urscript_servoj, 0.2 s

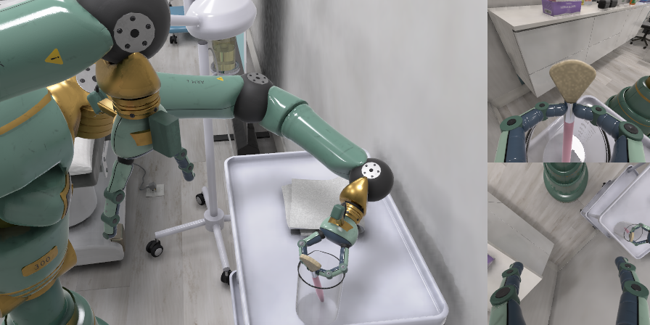R joints 142 12 -104 77 136 -98 -27, 358 11 1224, 0 0 -100, 0 100 0, 83, tips 0 -50 96, 0 49 97. L joints 65 65 -71 76 146 -76 -6, 412 231 960, 0 -90 -43, -100 0 0, 5, tips 0 9 85, 0 -7 85. Torso joints 381. Camera 652 -213 1535, -51 62 -60, 78 63 -1
servoj([2.4775, 0.2114, -1.8142, 1.3498, 2.3674, -1.7188, -0.4762]) # right
rq_move(0) # right
set_thumb([0.000, -0.050, 0.096]) # right
set_index([0.000, 0.049, 0.097]) # right
servoj([1.1274, 1.1318, -1.2328, 1.3294, 2.5497, -1.3347, -0.0971]) # left
rq_move(239) # left
set_thumb([0.000, 0.009, 0.085]) # left
set_index([0.000, -0.007, 0.085]) # left
set_torso([0.381])

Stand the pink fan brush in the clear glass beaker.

rq_move(98) # left
set_thumb([0.000, 0.037, 0.098]) # left
set_index([0.000, -0.038, 0.098]) # left
